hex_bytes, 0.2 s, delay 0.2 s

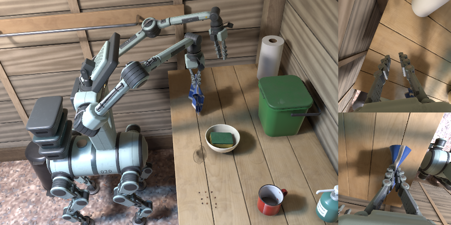R 68 939 1223, 5 100 -2, -100 5 -8, 3. L 222 947 1478, 19 98 1, 66 -12 -74, 26. Camera 1935, -5 67 74, 100 7 0

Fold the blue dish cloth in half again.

7F26A87FD8957E681EFFF800800800800800800C5B
